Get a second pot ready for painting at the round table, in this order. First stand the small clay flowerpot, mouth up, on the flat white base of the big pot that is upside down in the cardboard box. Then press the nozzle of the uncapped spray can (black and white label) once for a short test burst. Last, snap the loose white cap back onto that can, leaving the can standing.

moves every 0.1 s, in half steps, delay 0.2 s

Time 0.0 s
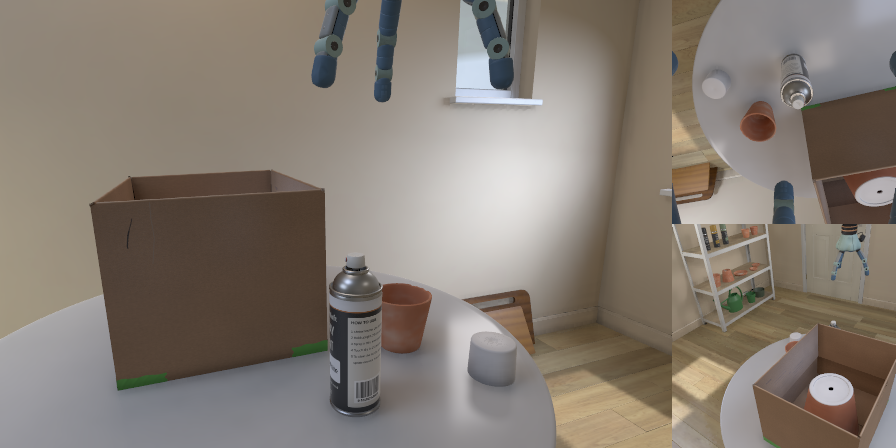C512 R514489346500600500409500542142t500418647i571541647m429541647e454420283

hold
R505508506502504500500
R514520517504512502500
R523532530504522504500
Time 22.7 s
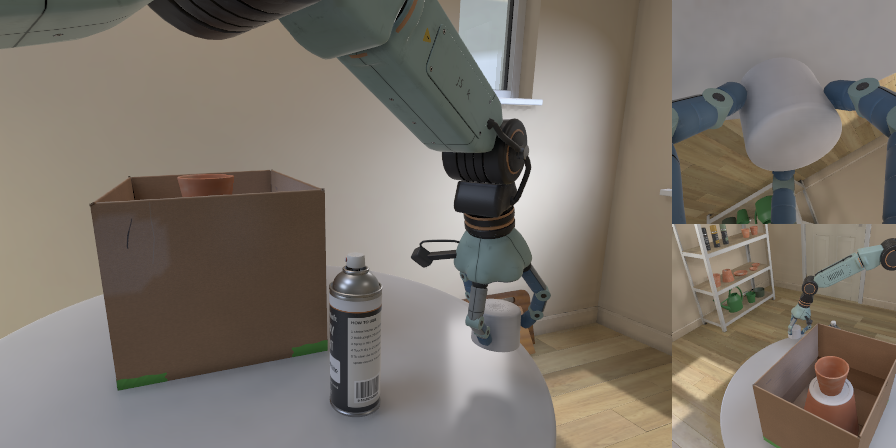C512 R556565385521595523565469569058t500464646i533519646m468518646e486472313

R452440486500500502500
R442428485
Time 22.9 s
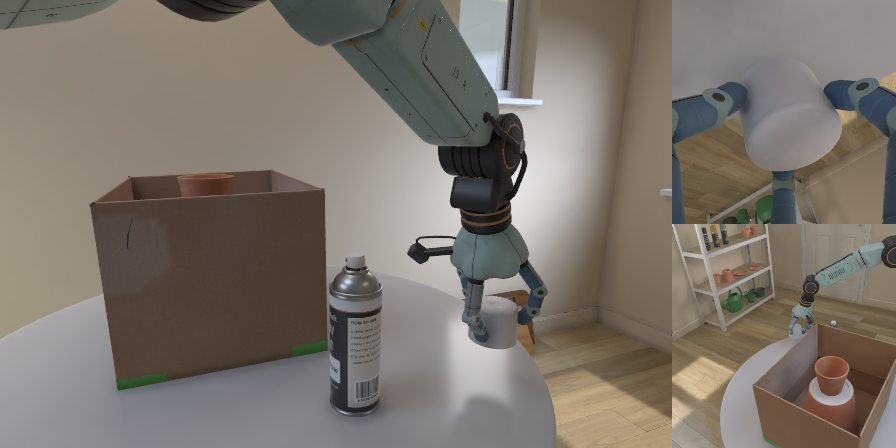C512 R553562385521595523565468569058t500464646i533519646m468518646e485470313

R436422482498500502500
R436422480
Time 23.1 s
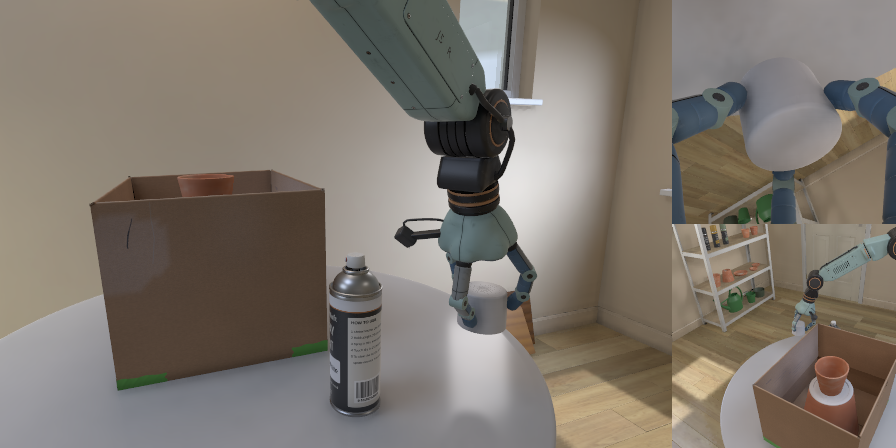C512 R548555383521595524565468569058t500464646i533519646m468518646e482461311

R436420482498500502500
R436422482
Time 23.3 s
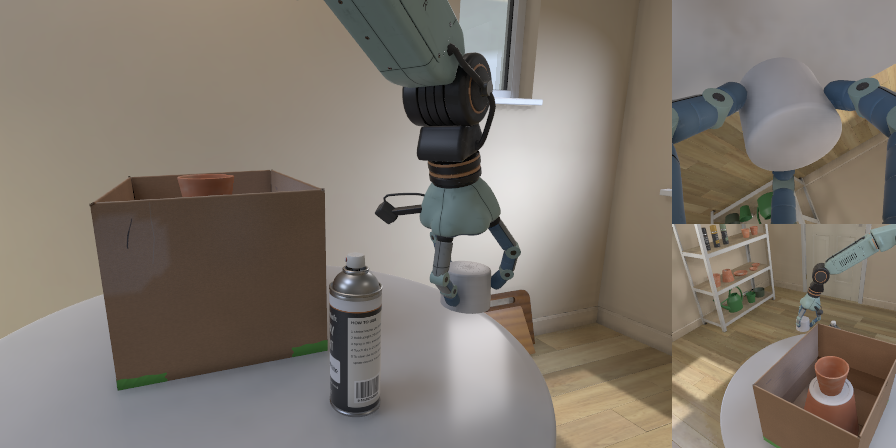C512 R541547381521595523565469569058t500464646i533519646m468518646e477452309

R436422482498500504500
R434426482496500504500
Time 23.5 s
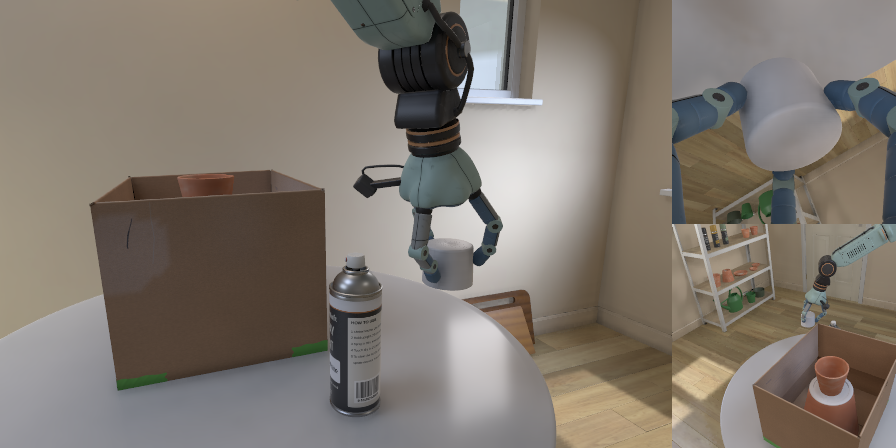C512 R534538379521595523565469569058t500464646i533519646m468518646e471443305

R428432481
R419442478
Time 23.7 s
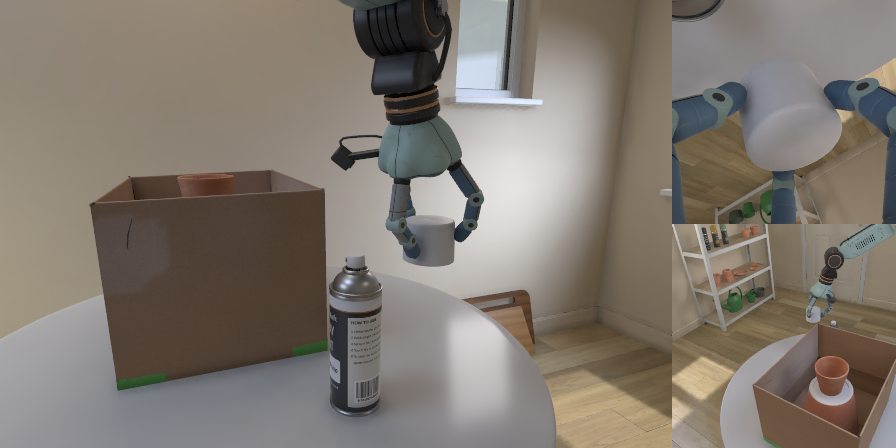C512 R527529377520595523565470569058t500464646i533519646m468518646e466436301

R413466476498500502500
R415494476
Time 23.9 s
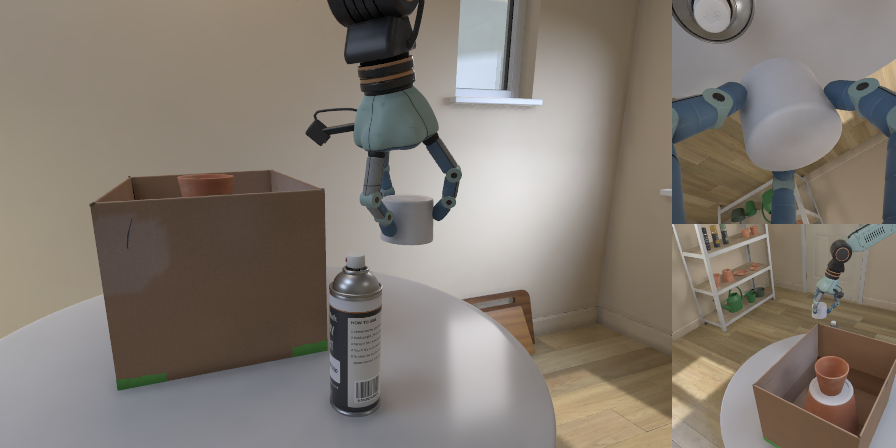C512 R519522375519596522565471570058t500464646i533519646m468518646e460430297

R440518484
R469526493
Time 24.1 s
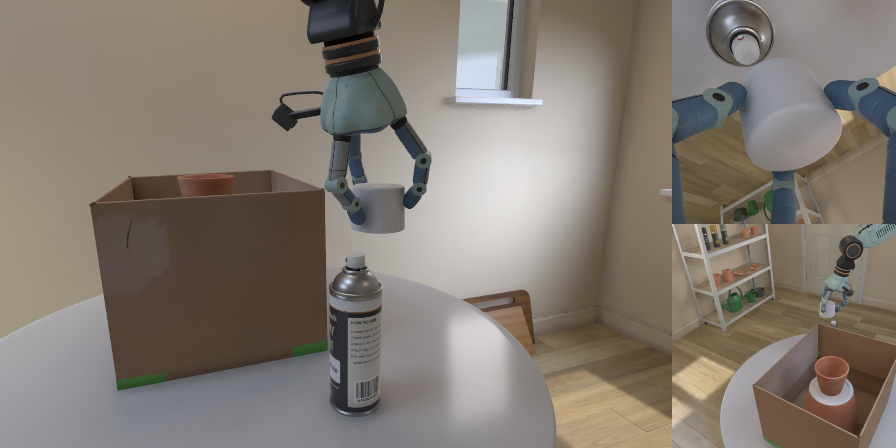C512 R509520372519596522566471570058t500464646i533519646m468518646e454425293

R488520497
hold
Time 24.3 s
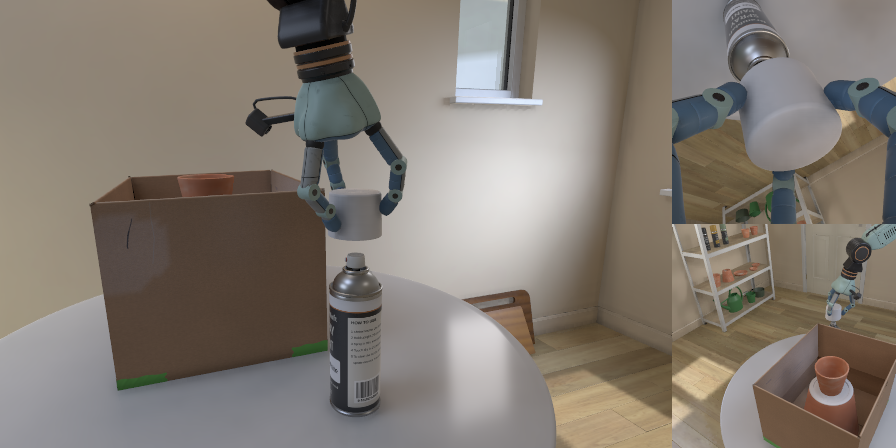C512 R504522370519596522566471570058t500464646i533519646m468518646e451422291

R500500498500498502500
R500500500
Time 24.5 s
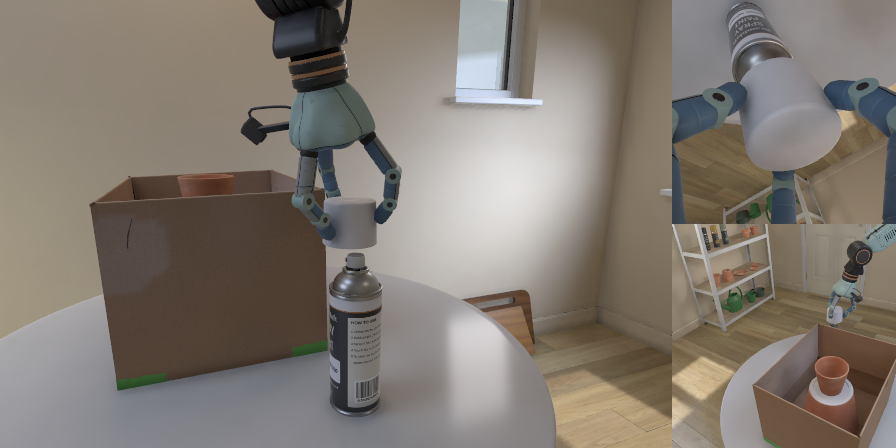C512 R503524370519596521566472570058t500464646i533519646m468518646e451422291

hold
hold
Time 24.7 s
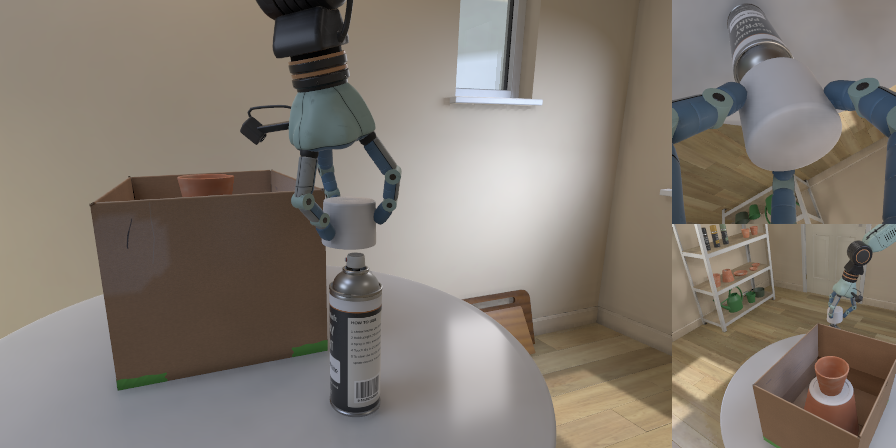C512 R503524370518596522565472570058t500464646i533519646m468518646e451422291

hold
R506518497m520491493
R512536497
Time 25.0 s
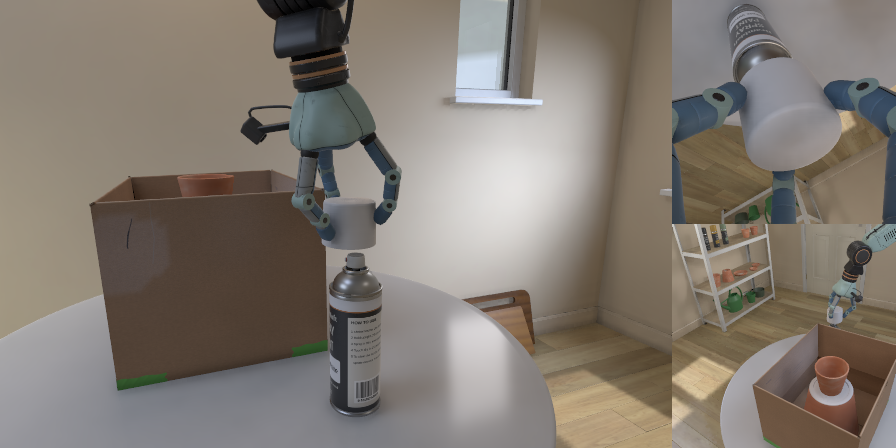C512 R503524370518596522565472570058t500464646i533519646m468518646e451422291

R512540497
R506532499500502498500
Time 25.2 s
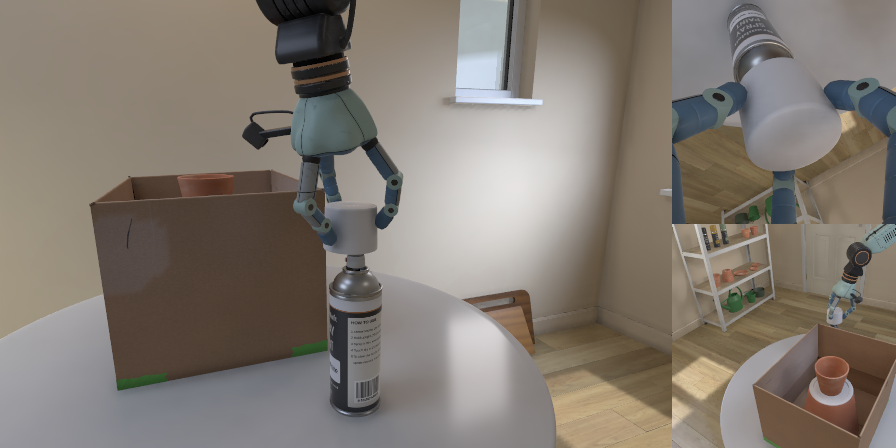C512 R504527369518596522565472570058t500464646i533519646m468518646e451423291

R502528500
R500524500
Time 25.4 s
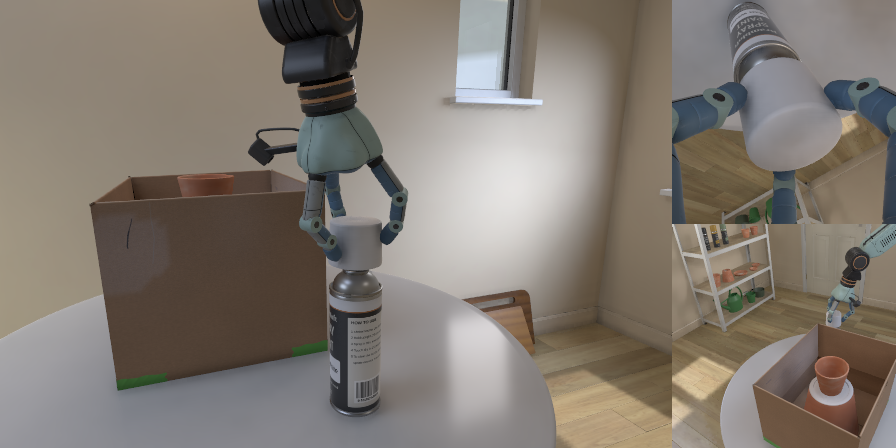C512 R505531369518596521565472570058t500464646i533519646m468519646e453424293

R500522500
R500520498
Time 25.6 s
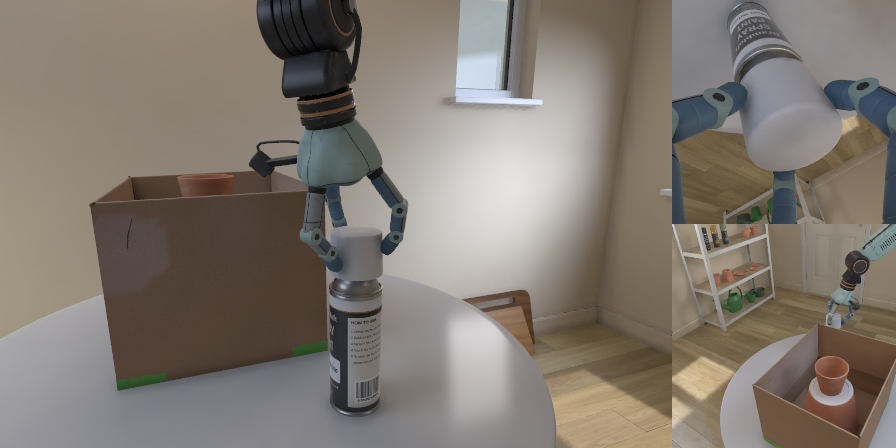C512 R505534369519596521566472570058t500464646i533519646m468519646e454425294

R500518498
R500514500
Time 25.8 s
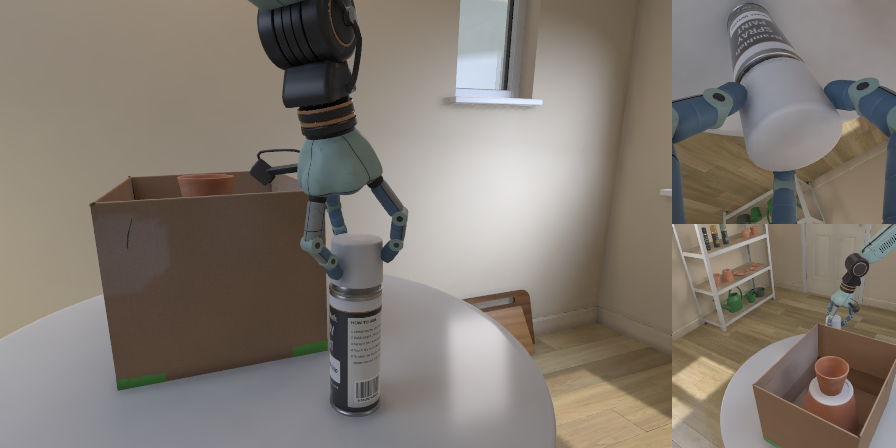C512 R505536369519596521566472570058t500464646i533519646m468519646e454426295

R500516498
R500520498
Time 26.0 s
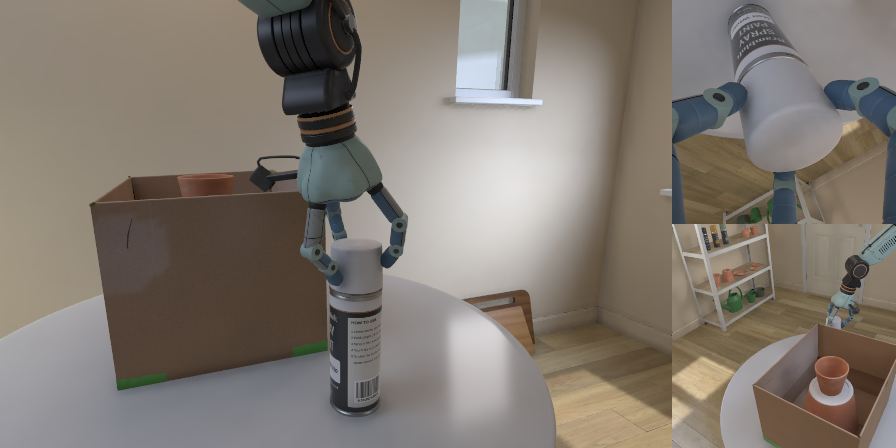C512 R505537369519596522566471570058t500464646i533519646m469519646e454427296

Rt500514496m519488494
R500518500
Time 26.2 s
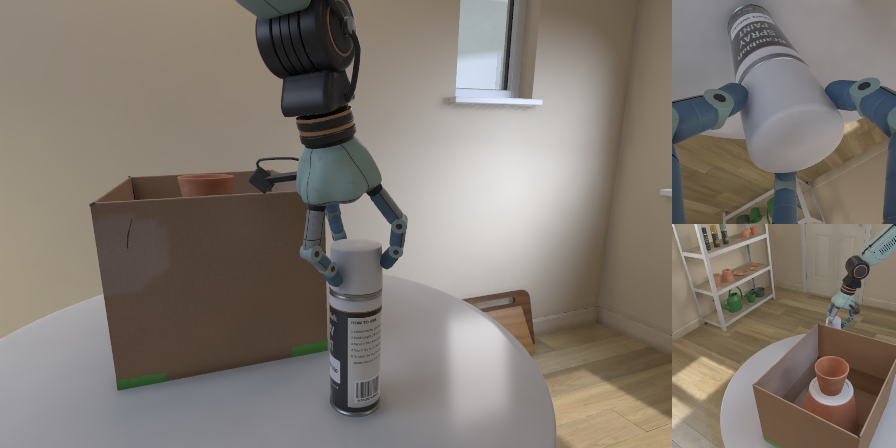C512 R505538369519596522566471570058t500465646i534520646m469520645e455427296

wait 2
R502508502
R502500502
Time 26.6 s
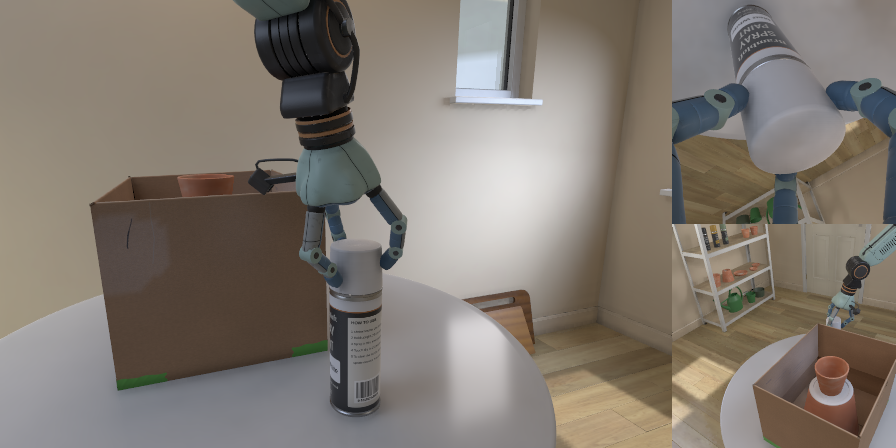C512 R505538369519596522566471570058t500465645i534520646m469520645e454427296

R502494502
R502488502
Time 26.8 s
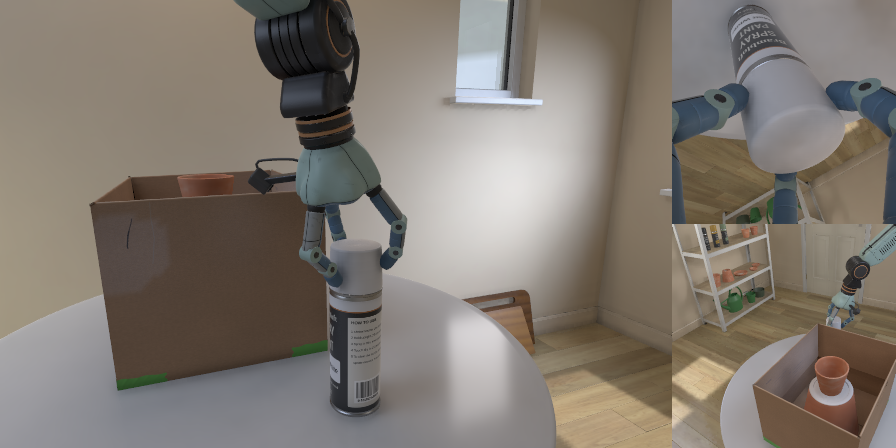C512 R505538369519596522566471570058t500465646i533520646m469519645e454427296

R502488502
Rt500516495i480489493m520490493
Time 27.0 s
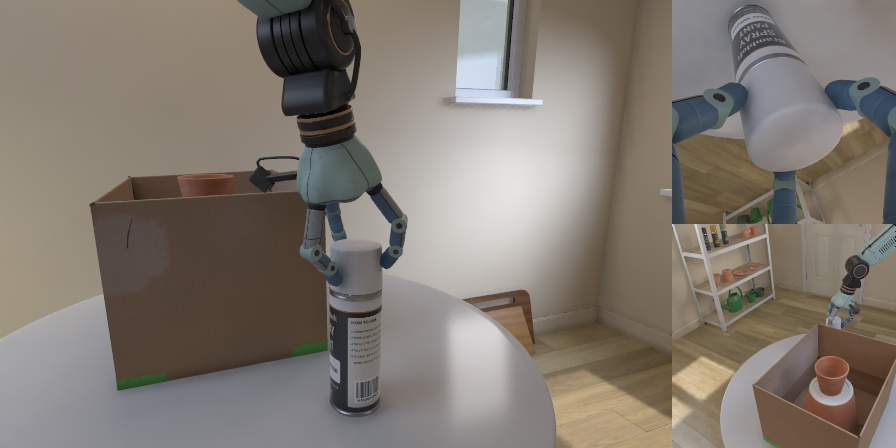C512 R505537369519596521566472570058t500464646i534519646m468519646e454427296

hold
hold
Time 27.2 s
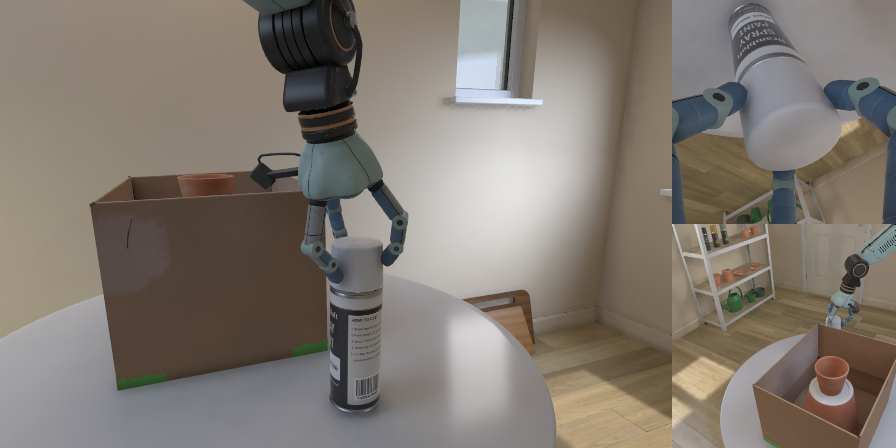C512 R505536369519596521566472570058t500464646i533519646m468518646e454426295

hold
R498500498
R498502500
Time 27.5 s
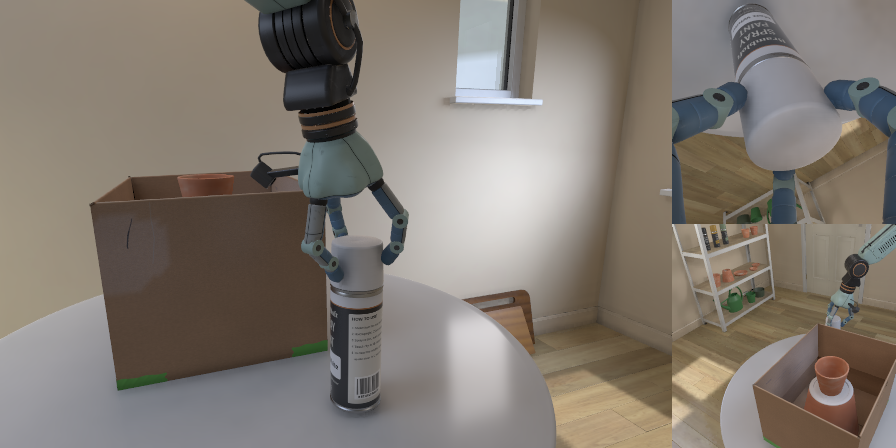C512 R505536369519596521566472570058t500464646i533519646m468518646e454426295

R500502500
hold
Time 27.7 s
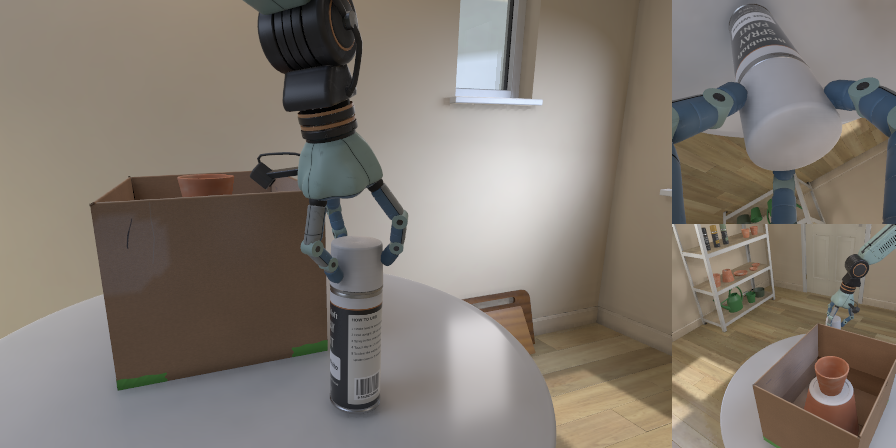C512 R505536369519596521566472570058t500464646i533519646m468518646e454426295

R500500498
hold
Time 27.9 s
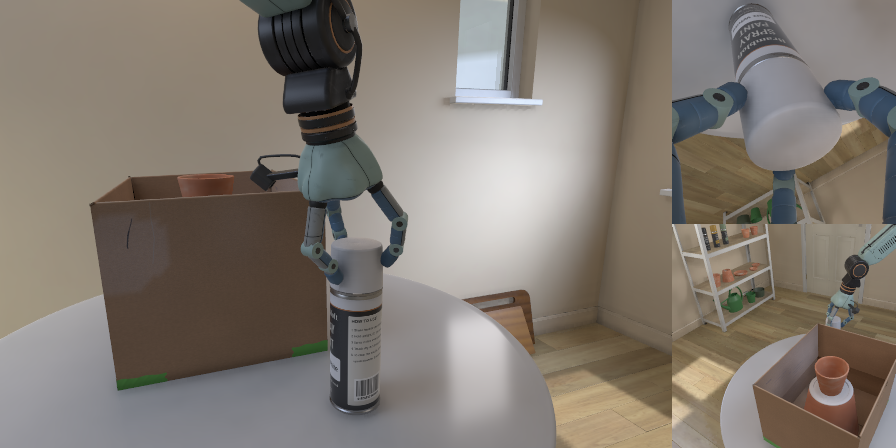C512 R505537369519596521566472570058t500464646i533519646m468518646e454427296

hold
hold
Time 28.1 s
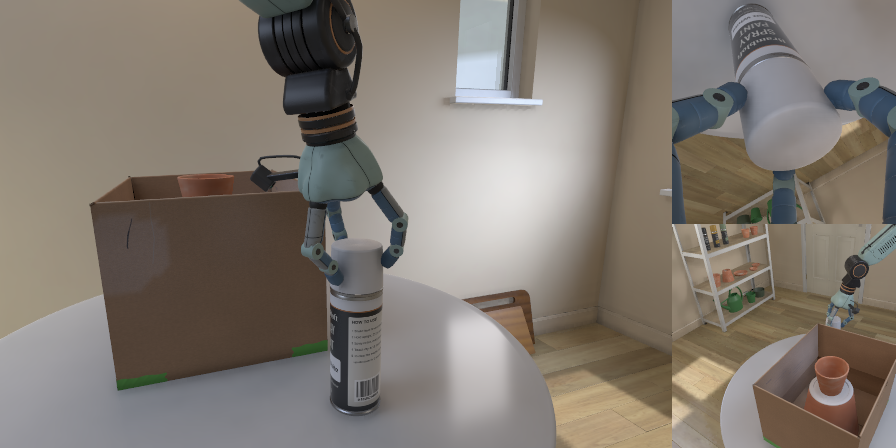C512 R505537369519596521566472570058t500464646i533519646m468518646e454427296

R500496500t500508498i490494498m510495498
Rt500499500i499500500m501500500
Rt500498500i502501500m498501500
R500494500t500496500i503502500m497502500
R500484500t500490500i508505500m491505500
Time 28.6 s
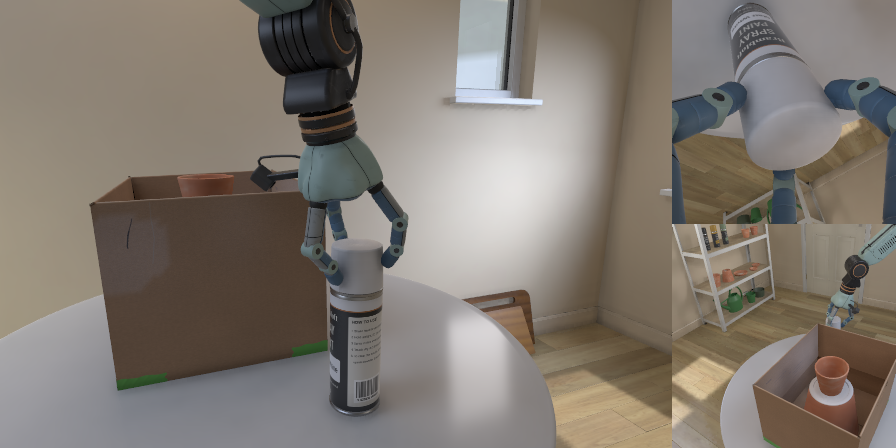C512 R505537369519596521566472570060t500463646i534519647m468519646e454427296

R500472498t500475499i519512499m481511500
R498460498t500474500i522513500m477514500
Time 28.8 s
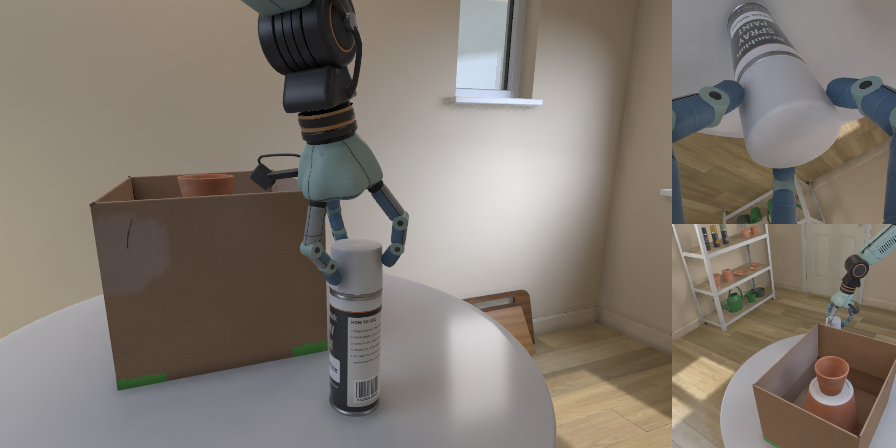C512 R505536369519596521566472570064t500461646i536520647m466519646e454426295

R498448498t500481500
R495434494
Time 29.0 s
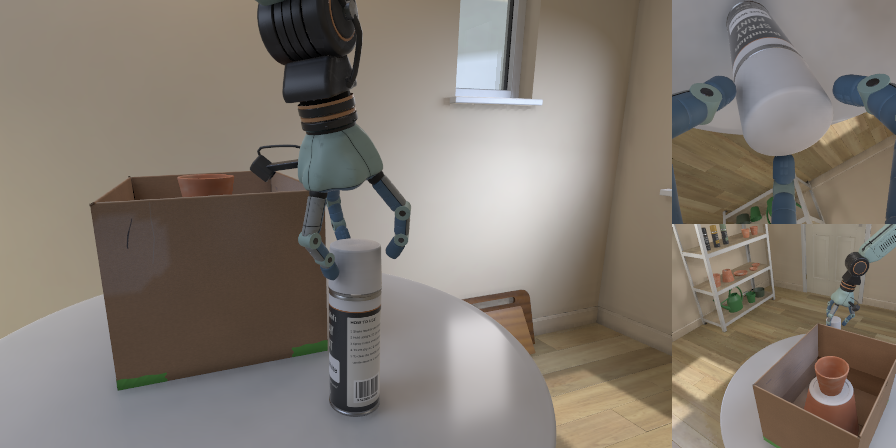C512 R505533369519596521566471570081t500451647i542524647m459523647e454425294

R493426491m496502500
R491424491
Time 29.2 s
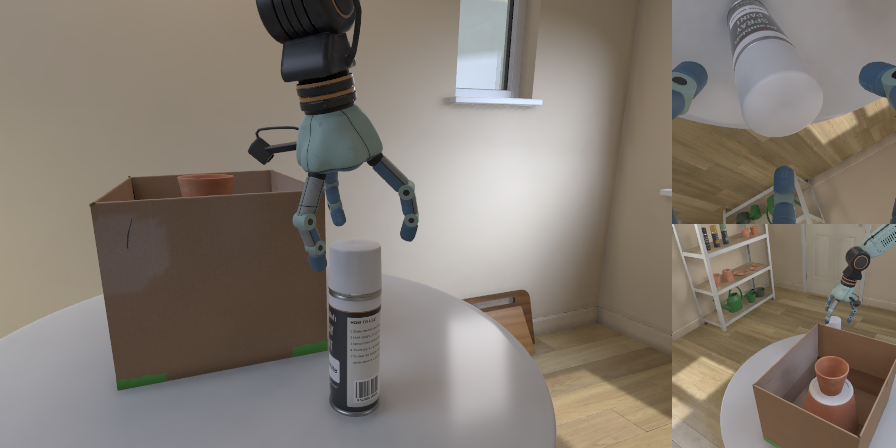C512 R505527369519596521566471570114t500434647i556533647m445532647e452424292

R491426493
R493440495
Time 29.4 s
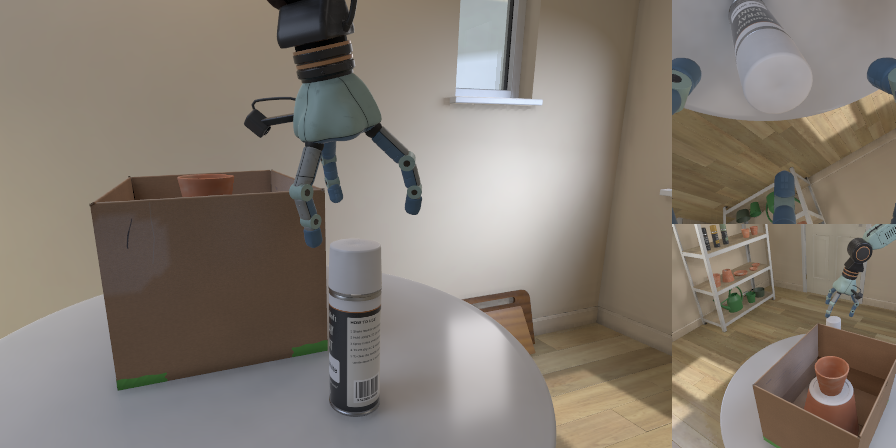C512 R504519368519596522566471570119t500432647i559534647m442534647e450421289

R495460494
R498482498
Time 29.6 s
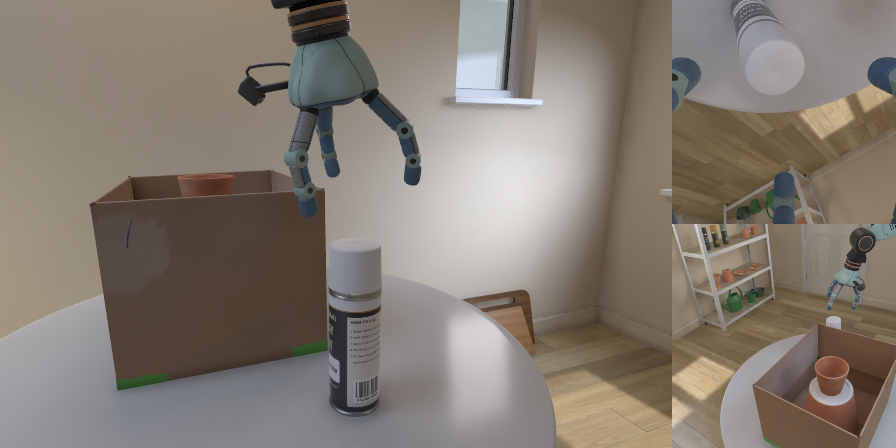C512 R503511367519596522566471570120t500432647i559534647m441534647e448419285

R500494500
hold
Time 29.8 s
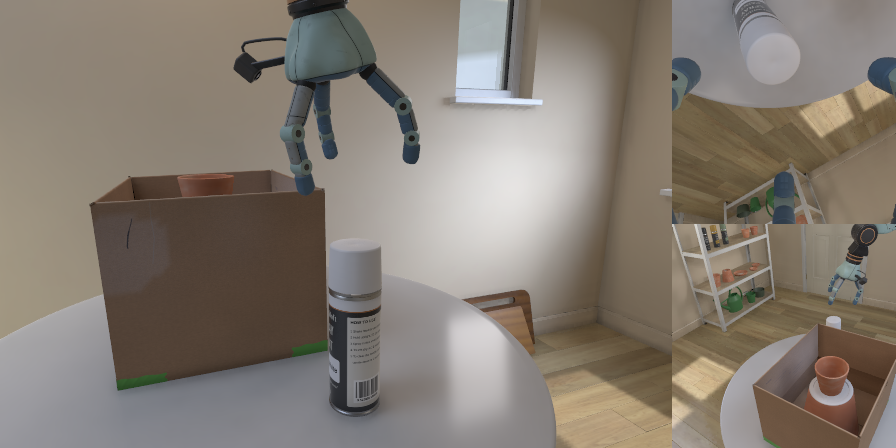C512 R503507367519596522566471570120t500432647i559534647m441534647e447418284

hold
hold
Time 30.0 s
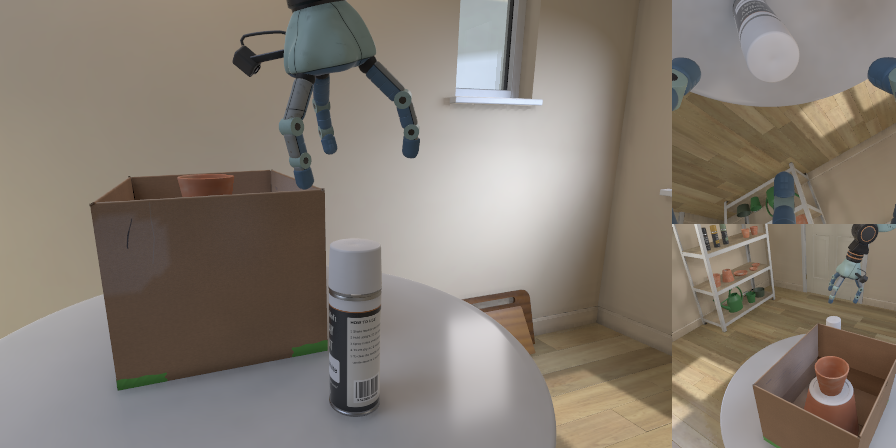C512 R503506367519596521566472570120t500432647i559534647m441534647e446418283

hold
hold
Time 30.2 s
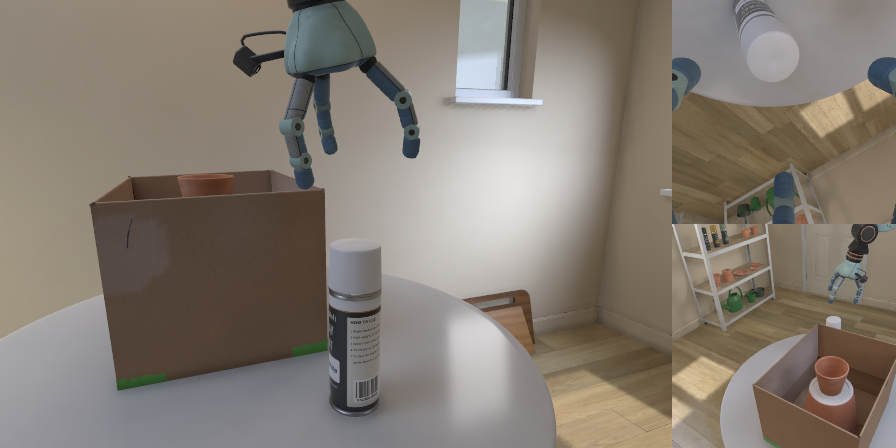C512 R503506367519596521566472570120t500432647i559534647m441534647e446418283

hold
hold
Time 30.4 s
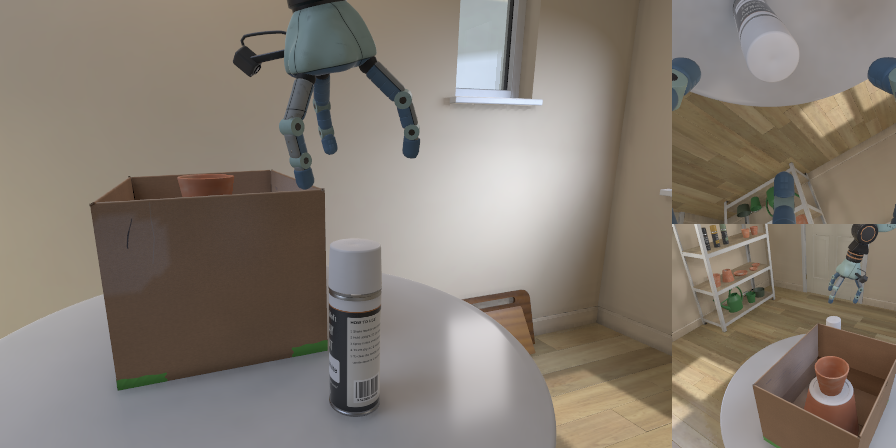C512 R503506367519596521566472570120t500432647i559534647m441534647e446418283

hold
hold
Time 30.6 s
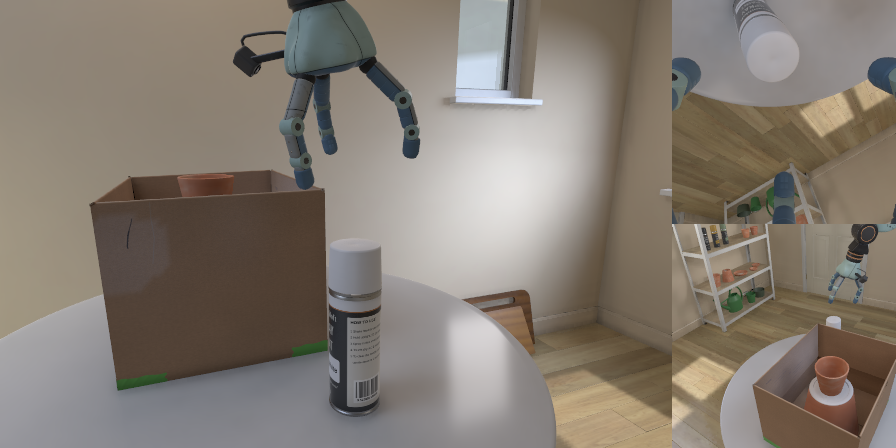C512 R503506367519596521566472570120t500432647i559534647m441534647e447418283

done
